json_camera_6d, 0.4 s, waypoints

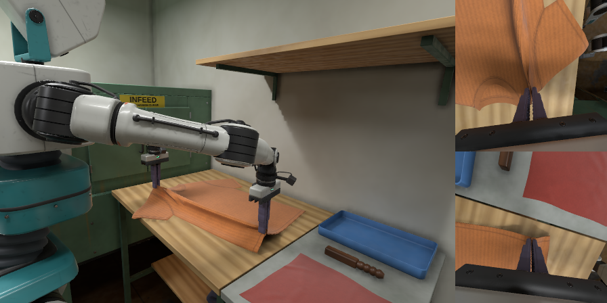R 123 268 835, -2 98 22, -63 16 -76, 4. L -360 171 1213, -2 98 21, -63 15 -77, 7. Base. Camera 1257, 3 -98 -21
{"right": {"position": [0.123, 0.268, 0.835], "rotation": [0.777, 0.157, -0.609, -0.629, 0.157, -0.762], "gripper": 0.004}, "left": {"position": [-0.360, 0.171, 1.213], "rotation": [0.780, 0.153, -0.607, -0.625, 0.152, -0.766], "gripper": 0.007}, "base": [0.000, 0.000, 0.000]}

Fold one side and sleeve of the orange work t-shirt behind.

{"right": {"position": [0.124, 0.225, 0.824], "rotation": [0.775, 0.155, -0.613, -0.631, 0.148, -0.761], "gripper": 0.003}, "left": {"position": [-0.358, 0.127, 1.204], "rotation": [0.782, 0.154, -0.604, -0.622, 0.146, -0.769], "gripper": 0.008}, "base": [0.000, 0.000, 0.000]}
